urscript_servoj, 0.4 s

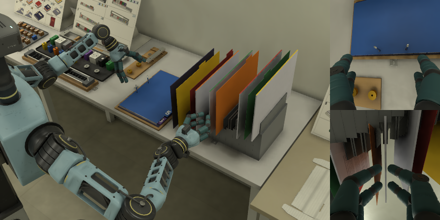R joints 34 71 -61 113 -53 -32 31, 596 -262 178, 97 24 0, -24 97 0, 9, tips 19 -13 131, 19 12 131, -19 13 131, -19 -13 131. L joints 45 27 -15 68 57 -87 16, 635 259 96, 32 -44 -84, -94 -23 -24, 112, tips 19 66 131, 19 -66 131, -19 -66 131, -19 66 131. Torso joints 672. Base. Camera -123 -1065 1211, 42 61 -67, 79 -62 -7
servoj([0.5978, 1.2333, -1.0702, 1.9767, -0.9193, -0.5563, 0.5436]) # right
rq_move(234) # right
set_thumb([0.019, -0.013, 0.131]) # right
set_index([0.019, 0.012, 0.131]) # right
set_middle([-0.019, 0.013, 0.131]) # right
set_ring([-0.019, -0.013, 0.131]) # right
servoj([0.7909, 0.4761, -0.2646, 1.1836, 0.9944, -1.5127, 0.2814]) # left
rq_move(0) # left
set_thumb([0.019, 0.066, 0.131]) # left
set_index([0.019, -0.066, 0.131]) # left
set_middle([-0.019, -0.066, 0.131]) # left
set_ring([-0.019, 0.066, 0.131]) # left
set_torso([0.672])
set_base([0.000, 0.000, 0.0000])

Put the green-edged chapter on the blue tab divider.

servoj([0.6382, 1.1629, -1.0695, 1.9044, -0.8865, -0.5204, 0.4987]) # right
set_index([0.019, 0.013, 0.131]) # right
servoj([0.7915, 0.4757, -0.2649, 1.1823, 0.9943, -1.5124, 0.2810]) # left
